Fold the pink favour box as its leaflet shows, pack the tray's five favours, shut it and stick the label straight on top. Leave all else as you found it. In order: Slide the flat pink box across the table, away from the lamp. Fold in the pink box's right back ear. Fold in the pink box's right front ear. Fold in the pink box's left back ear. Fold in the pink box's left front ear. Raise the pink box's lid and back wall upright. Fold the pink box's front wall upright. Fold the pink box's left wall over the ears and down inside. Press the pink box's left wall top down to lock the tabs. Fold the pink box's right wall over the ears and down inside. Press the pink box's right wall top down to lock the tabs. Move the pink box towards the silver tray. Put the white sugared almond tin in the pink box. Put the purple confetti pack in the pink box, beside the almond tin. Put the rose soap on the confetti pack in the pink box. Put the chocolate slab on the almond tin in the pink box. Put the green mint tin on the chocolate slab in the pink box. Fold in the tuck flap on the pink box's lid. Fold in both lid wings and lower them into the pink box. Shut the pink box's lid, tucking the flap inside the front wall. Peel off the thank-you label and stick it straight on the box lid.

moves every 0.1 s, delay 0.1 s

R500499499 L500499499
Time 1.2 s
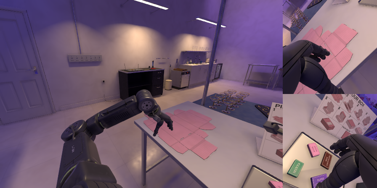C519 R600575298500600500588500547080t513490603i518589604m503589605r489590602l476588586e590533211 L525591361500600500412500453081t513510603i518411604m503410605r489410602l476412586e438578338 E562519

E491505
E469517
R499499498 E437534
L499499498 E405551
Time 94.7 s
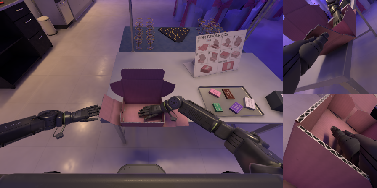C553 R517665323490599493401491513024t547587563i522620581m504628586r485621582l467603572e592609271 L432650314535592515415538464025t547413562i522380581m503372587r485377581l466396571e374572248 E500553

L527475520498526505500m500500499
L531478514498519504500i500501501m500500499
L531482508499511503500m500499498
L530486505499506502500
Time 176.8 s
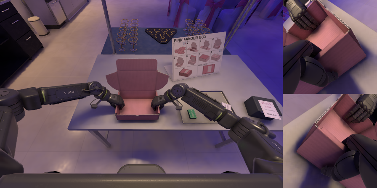C553 R523654332500600499400500504004t513531604i517547605m503548606r489549602l476549592e593601277 L464652333500600499400500497005t513467604i518451605m504450605r490450602l477450592e397574287 E500553

R501506501 L498506501
hold
Rt503523490i500488495l501497499
hold
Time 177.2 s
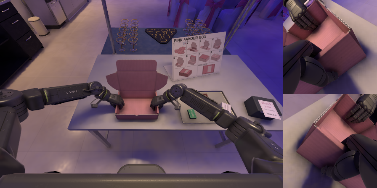C553 R523656333500600499400500504004t513531604i517547605m503548606r489549602l476549592e592602277 L463654334500600499400500498005t513467604i518451605m504450605r490450602l477450592e397575287 E500553

hold
R502499499t501512496i500494498m500496498r500498499l500499500 Lt501490496i500506498m500502499r500502499l500501500
Rt499500500i499500500m500499500r500500501l499500500 L499499499t500499500i500501500m500501500r500501500l499500500
R502498499t500499500i499501500m500501500r500501500l500501500 L499498499t500501500i500499500m500499500r500499500l500499500
R502497499t500499500i499501500m500501500r500502500l500502500 L499496499t500502500i500499500m500498500r500499500l500498500
R502494499t500498499i500502499m500502499r500502499l500502500 L500492499t500502500i500498500m500498500r500498500l500498500
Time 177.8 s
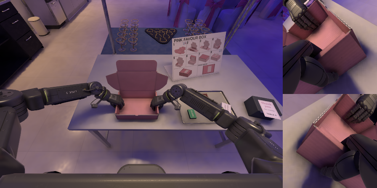C553 R523656333500600499400500504008t513529605i517549606m503550606r489551603l476550592e592602277 L463654334500600499400500497008t513469604i518449605m504448606r490448603l477448592e397574287 E500553

R502488499t500497500i500502500m500502500r500503500l500502500 L500486498t500503500i500498500m500498500r500498500l500498500
R501478499t500492500i500509500m500508499r500507500l500509500 L500475498t500510500i500491499m500493499r501495499l500492500
R500467500t500487500i500513500m500512499r500511500l499512500 L499463498t500515501i500486500m500488500r500489499l500488500
R499455500t500485500i500515500m500515499r500514500l500514500 L497451497500499499500t500516500i500486500m500487500r500490500l499486500
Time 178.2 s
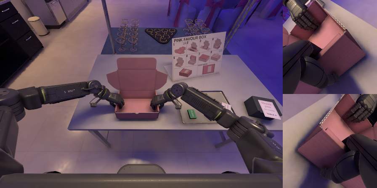C553 R523651333500600499400500504018t512524604i517555605m503555605r489556603l476557592e594600278 L463649334500600500400500497020t513475604i518443605m504443605r490444602l477442592e395571286 E500553

R502446501501502500500m500510500r500509500l501510499 L491444496501498498500i499492500r500490500l500491500
R518451501500510500500r500505500l501506499 L474448493501495494500r500494500l500495500
R539462501500520500500i501501500 L455457490501493490500
R556479500500529501500l500501500 L440465486501490487500
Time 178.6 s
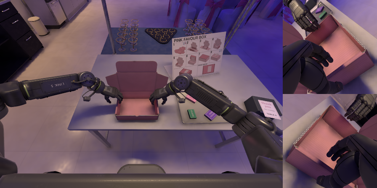C553 R524637333501600500400501507043t512512604i517567605m503567605r489567603l477569592e597595279 L460634333502600501400502495043t513488604i517432605m504432605r490433602l477431592e389564282 E500553

R567492499500535501500 L436470484501490487500
R571500499500538500500 L452479487501492490500
R573503500500538500500 L473489493500496495500
R573504500500538500500
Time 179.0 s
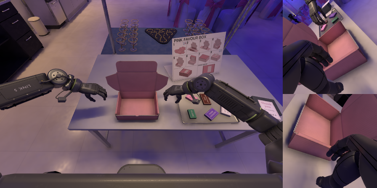C553 R544632334500600500410500543044t512511604i518567605m503568605r489567603l477570592e611590267 L442623329516599503403516484044t513489604i517432605m504432605r490432602l477430592e378562265 E500553

R573503499500538500500e530467462
R574502497500538499500
R574501496500538499500
R574500496500538499500 L499499498
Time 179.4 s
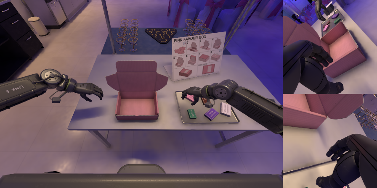C553 R571633334500600500441500581044t512511604i518567605m503568605r489567603l477570592e623576250 L439622329517598503403518483044t513489604i517432605m504432605r490432602l477430592e376561263 E500553

R574499497500539500500
R574501498500539500500
R573503499500539500500
R573505499500538499500
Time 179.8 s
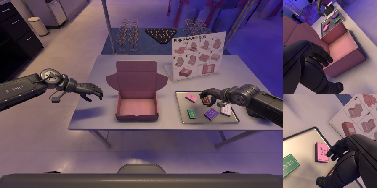C553 R593634333499600500476500597044t512511604i518567605m503568605r489567603l477570592e627568245 L439622329517598503403518483044t513489604i517432605m504432605r490432602l477430592e376561263 E500553

R572504500500538499500
R572504499500539499500
R568503499500537499500
R548502498500527499500
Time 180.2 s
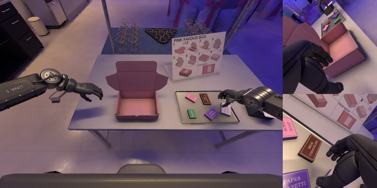C553 R617635333499600500519501598044t512511604i518567605m503568605r489567603l477570592e628564242 L439622329517598503403518483044t513489604i517432605m504432605r490432602l477430592e376561263 E500553

R526501498
hold
hold
hold
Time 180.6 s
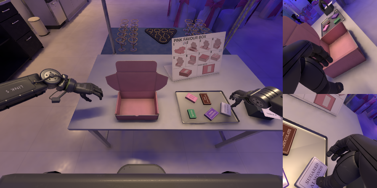C553 R629636333499600500541501591044t512511604i518567605m503568605r489567603l477570592e628564242 L439622329517598503403518483044t513489604i517432605m504432605r490432602l477430592e376561263 E500553

hold
Rt500499500i500503500
Rt500489500i500514498m500508499r500504500l500501500
Rt498473496i500526494m500521497r500512499l499508498
Rt500466490i500533488m500535490r500530493l498520493
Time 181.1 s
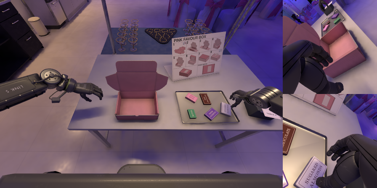C553 R629636333500600500541500591056t512505605i518576605m503572605r489570603l477570592e628564242 L439622329517598503403518483044t513489604i517432605m504432605r490432602l477430592e376561263 E500553

Rt499471487i500529486m500533488r501533489l498527485
Rt500482488m500520490r501529487l499524483
Rt501492493m500510494r500516491l499516485
Rt501496496m500504497r500508495
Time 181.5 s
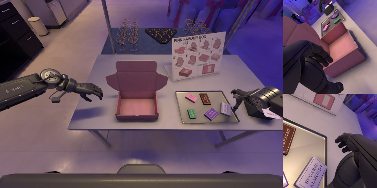C553 R629636333500600500541500591080t511471592i518609591m503607593r490606591l475600576e628564242 L439622329517598503403518483044t513489604i517432605m504432605r490432602l477430592e376561263 E500553

R500499499l499504495
R500505500t500505505i500494505m500494505r500493505l502495505
R499517501t500511508i500489508m500488509r500487509l502491509
R498527502t500511508i500488509m500488509
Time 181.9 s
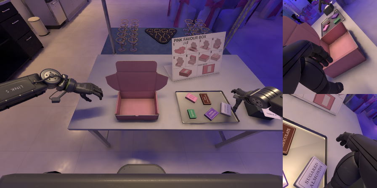C553 R629637333500600500541500591080t512471592i518607592m503607594r490607591l475602573e627565243 L439622329517598503403518483044t513489604i517432605m504432605r490432602l477430592e376561263 E500553

R497534503t500508505i500495504m500495504r500495503l501499502
R498532504i500498501m500499500r500498502l500498502
R499527504t500499499i499497501m500497501l500498502
R499522502t500494496i500498501m500499501r500499501l500498501
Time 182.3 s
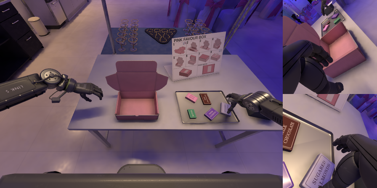C553 R629646334500600499541501591080t512481599i518599598m503599600r490599597l476598578e626572244 L439622329517598503403518483044t513489604i517432605m504432605r490432602l477430592e376561263 E500553

R500518500t500499499i500499501l500499501
R500517498t500506502i500499500m500499500
R501515498t501516506i500494502m500496500
R501512498t500501501i500501500m501500500
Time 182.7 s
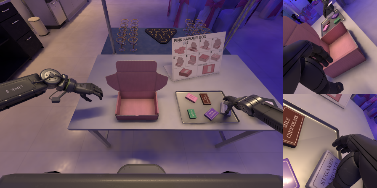C553 R629654335500600499541501591080t512482599i518596600m503597601r490598598l476595580e624578246 L439622329517598503403518483044t513489604i517432605m504432605r490432602l477430592e376561263 E500553

Rt500501501i500500501m500499501
R500503499t500507502i500496501m500498501
Rt500497499i500501500m500501500
hold
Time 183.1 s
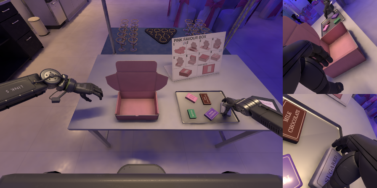C553 R629656335500600500541501591080t513489602i518593601m503595602r490598598l476595580e623579246 L439622329517598503403518483044t513489604i517432605m504432605r490432602l477430592e376561263 E500553

Rt500492497
Rt500500501i500497502m500497502r500497502l500497502
Rt500504503i500493504m500495503r500495503l500495504
Rt500505503i500493504m500495503r500495503l500495504
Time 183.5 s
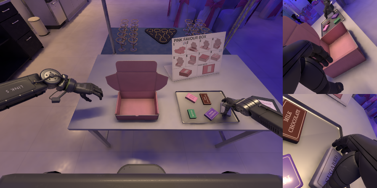C553 R629656335500600500541501591080t512483600i518595601m503595602r490596599l476593582e623579246 L439622329517598503403518483044t513489604i517432605m504432605r490432602l477430592e376561263 E500553

Rt500508503i500493503m500495502r500495503l500495503
Rt500508503i500498501m500494502r500495502l500494504
Rt500502501m500495501r500494501l500496502
Rm500495500r500495500l500499501
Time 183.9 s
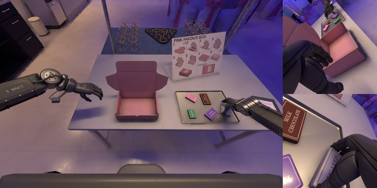C553 R629656335500600500541500591080t512489603i518591604m504589605r490590602l476587586e623579246 L439622329517598503403518483044t513489604i517432605m504432605r490432602l477430592e376561263 E500553

Rm500496499r500495500l500497501
R500499499t500504501i500497501m500501500l500498501
Rt500512503i500494502m500500501r500499500
R499498499t500519504i500491503m500497501r500498500
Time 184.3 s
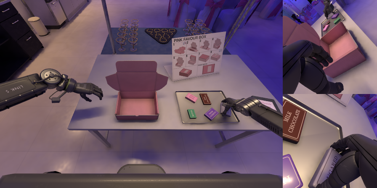C553 R629656335500600500541500591080t513489603i518589604m504587605r490586602l477583588e623579246 L439622329517598503403518483044t513489604i517432605m504432605r490432602l477430592e376561263 E500553

R500497499t500520504i500491503m500495501r500497501
R500494499t500521503i500487503m500492500r500495501
R500490499l500498501
R500483499i499488503m500493500
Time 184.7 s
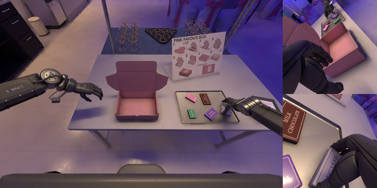C553 R629655335500600500541500591080t513491604i518588605m503586606r490586602l477583588e623579246 L439622329517598503403518483044t513489604i517432605m504432605r490432602l477430592e376561263 E500553

R500474499
R499466499
R499459498
R499454498
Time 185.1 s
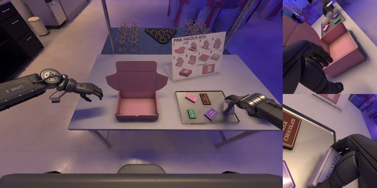C553 R629645335500600500541500591080t513491604i517588605m503586605r490586602l477581589e626572244 L439622329517598503403518483044t513489604i517432605m504432605r490432602l477430592e376561263 E500553

R499453499t498520503
R499457500
R499470500
hold
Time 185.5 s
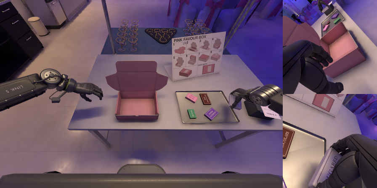C553 R629632335500600500541500591080t512491604i517588605m503586605r490586602l477581589e628564242 L439622329517598503403518483044t513489604i517432605m504432605r490432602l477430592e376561263 E500553

Ri500490502
hold
hold
R475498499500498500500
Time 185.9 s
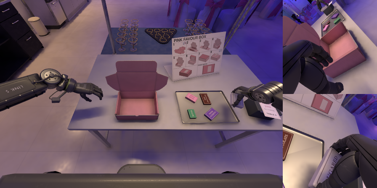C553 R629630335500600500541500591080t512491604i517587605m503586605r490586602l477581589e628563242 L439622329517598503403518483044t513489604i517432605m504432605r490432602l477430592e376561263 E500553

R451498500500496500500
R433498501500494500500
R428498501500494500500
R426499500500494500500
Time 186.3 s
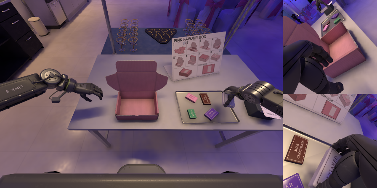C553 R611630335500600499537501593080t512491604i517587605m503586605r490586602l477581589e627568244 L439622329517598503403517483044t513489604i517432605m504432605r490432602l477430592e376561263 E500553

R425498499501494500500e489531518
R425496499501494500500i500492502
R424494500500493500500
R424495500500493501500
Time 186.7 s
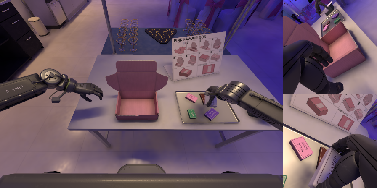C553 R586629336501600500530500595080t512491604i517587605m503586605r490586602l477581589e622579251 L439622329517598503403517483044t513489604i517432605m504432605r490432602l477430592e376561263 E500553

R424497500500493501500e474531535
R424499499500494501500e475518542
R424498498500493500500e478493554
R423498499500493500500e477472565
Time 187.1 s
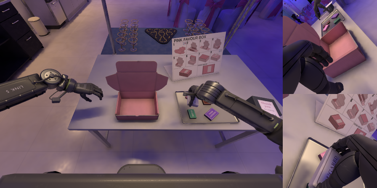C553 R561629336500600500523500597080t512491604i517587605m503586605r490586602l477581589e614586264 L439623329517598503403517483044t513489604i517432605m504432605r490432602l477430592e377561263 E500553

R424498500500493500500e471458572
R426499499500494500500e462453572
R428499497500494500500e453455567
R429497498500494500500e445460560
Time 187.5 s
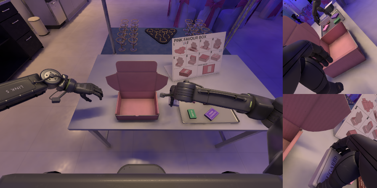C553 R535629335500600500516500599080t512491604i517587605m503586605r490586602l477581589e603573287 L439623329517598503403518483044t513489604i517432605m504432605r490432602l477430592e377561263 E500553

R429496499499494500500e438463553
R427496500499494500500e432467546
R425497500500494500500e427468539
R425498499500493500500e423468531
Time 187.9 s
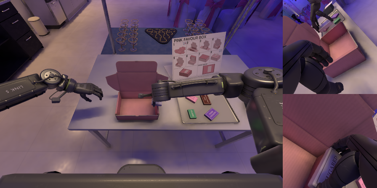C553 R511629336500600499509501600080t512491604i517587605m503586605r490586602l477581589e581562303 L439623329517598503403518483044t513489604i517432605m504432605r490432602l477430592e377561263 E500553

R427499500500493500500e423472523
R430501501500494500500e429487514 Le501498503
R436505501500495500500e436500507
R451514502501496501500
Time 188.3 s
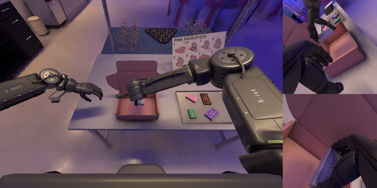C553 R488629336501600499502501600080t512491604i517587605m503586605r490586602l477581589e558555310 L439622329517598503403518483044t513489604i517432605m504432605r490432602l477430592e377560263 E500553

R469526501501497501500
R485535501
R494539501
R499542500t499519503i501493502r500494501
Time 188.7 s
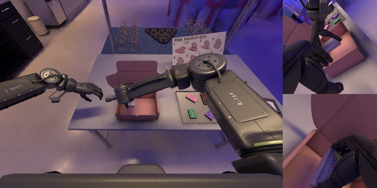C553 R480637337501600500500500600080t512491604i517587605m503586605r490586602l477581589e549560309 L439622329517598503403518483044t513489604i517432605m504432605r490432602l477430592e377560263 E500553

R501542498
R501537498
R501530498
R501522498
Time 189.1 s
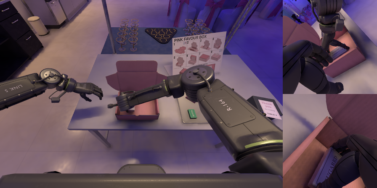C553 R479651337500600500500500600080t512491604i518587605m503586605r489586602l477581589e546572307 L439622329517598503403518483044t513489604i517432605m504432605r490432602l477430592e377560263 E500553

R501516498
hold
R501504499
hold
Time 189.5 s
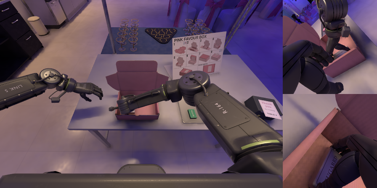C553 R479656337500600500499500600080t512491604i518587605m503586605r489586602l477581589e545575306 L439622329517598503403518483044t513489604i517432605m504432605r490432602l477430592e377560263 E500553

hold
R502499499t500514503i500495502m500494501r500496501
R502498499t500505501i500498500m500498500r500499500
R501492499t500499500i500499500m500501500r500501500
R501484499i501500500m500502500r500502500l500501499
